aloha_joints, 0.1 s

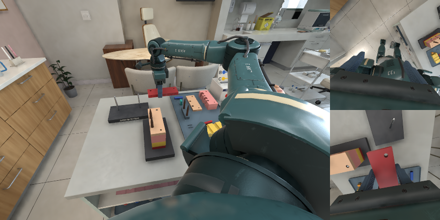R joints 114 73 -117 84 -83 87 -39, 451 -490 1030, -1 0 -100, 75 -66 0, 55. L joints 151 34 -90 95 -32 115 -105, 257 131 1387, 0 0 -100, 0 -100 0, 110. Torso joints 442. Base. Head -52 40. Camera 82 -67 1379, 47 -60 -64, -79 -62 0
[2.643, 0.588, -1.573, 1.656, -0.558, 2.005, -1.829, 1.00, 1.988, 1.270, -2.041, 1.469, -1.443, 1.520, -0.682, 0.50, 0.442, 0.000, 0.000, 0.000, -0.906, 0.697]

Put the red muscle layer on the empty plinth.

[2.644, 0.588, -1.573, 1.655, -0.557, 2.006, -1.829, 1.00, 1.944, 1.147, -2.025, 1.387, -1.401, 1.491, -0.651, 0.38, 0.442, 0.000, 0.000, 0.000, -0.906, 0.697]
